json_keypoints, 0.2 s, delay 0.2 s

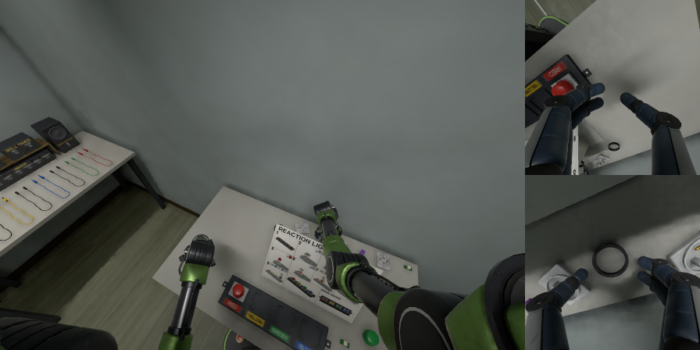R 500 -360 35, 0 0 -100, 69 72 0, 69, tips 0 -44 145, 12 43 146, -12 43 146. L 400 205 179, 0 0 -100, 92 40 0, 22, tips 0 20 145, 12 -19 146, -12 -20 146. Base. Camera 112 -5 1024, 66 -4 -75, -6 -100 0
{"right": {"points": [499.4, -360.2, 155.4, 468.7, -392.6, 35.4, 530.4, -328.0, 35.4], "thumb": [0.0, -43.8, 145.2], "index": [11.5, 42.6, 146.3], "middle": [-11.5, 42.6, 146.2]}, "left": {"points": [400.1, 205.0, 299.2, 419.0, 213.4, 179.2, 380.9, 196.6, 179.3], "thumb": [0.0, 19.5, 144.5], "index": [11.5, -19.0, 146.0], "middle": [-11.5, -19.5, 145.8]}, "base": [0.0, 0.0, 0.000]}

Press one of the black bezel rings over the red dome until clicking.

{"right": {"points": [498.2, -360.0, 148.4, 467.4, -392.3, 28.3, 529.4, -327.3, 28.5], "thumb": [0.0, -44.1, 145.2], "index": [11.5, 42.9, 146.3], "middle": [-11.5, 42.9, 146.2]}, "left": {"points": [400.1, 204.6, 299.1, 420.3, 213.8, 179.1, 379.7, 196.0, 179.1], "thumb": [0.0, 21.5, 145.5], "index": [11.5, -20.0, 147.0], "middle": [-11.5, -20.5, 146.8]}, "base": [0.1, 0.0, 0.000]}
